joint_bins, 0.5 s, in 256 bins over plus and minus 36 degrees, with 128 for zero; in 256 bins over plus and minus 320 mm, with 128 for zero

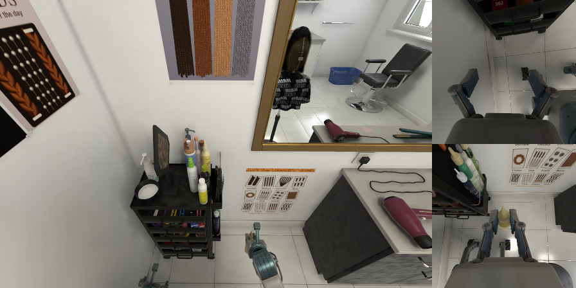R joints -3 9 -19 129 -8 -78 19, 438 -163 728, 67 1 -74, 4 -100 1, 22. L joints -25 13 -3 112 0 -54 0, 306 291 532, 46 8 -88, -15 -98 -16, 96. Torso joints 283. Base. Head 0 42. Camera 127 1 1593, 74 0 -67, 0 -100 0

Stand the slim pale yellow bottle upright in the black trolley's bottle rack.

130 122 131 132 124 131 121 42 132 129 127 129 127 132 131 255 110 128 128 128 128 128
